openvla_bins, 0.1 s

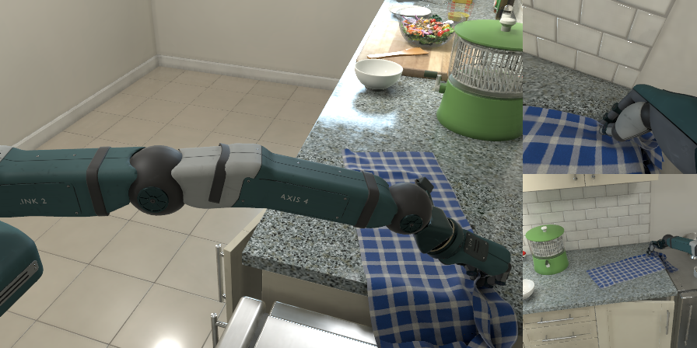R 373 173 822, 28 56 78, 89 16 -43, 0, tips 14 40 125, 22 47 125, 4 48 125. Camera 1523, 1 -84 -55

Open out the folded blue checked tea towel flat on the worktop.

128 127 128 128 128 128 0 128 128 128 128 128 128 128 128 128
